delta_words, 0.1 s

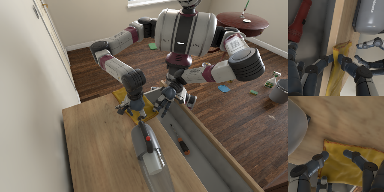R -43 595 429, -2 100 1, -81 -2 59, 30, tips 0 -25 145, 23 103 129, 0 23 147, -23 101 131. L 65 631 497, -63 47 -61, -35 -88 -31, 0, tips 0 10 146, 23 -84 142, 0 -7 148, -23 -78 145. Camera 826, 0 73 69, 100 0 0

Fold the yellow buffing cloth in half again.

R left 1 open 1t500499501i500500500m500500500r500502498 L left 8 up 17 away 1 tipnear 3 cw 3 tipright 2 open 1t500470482i500504502m500543469r500500500
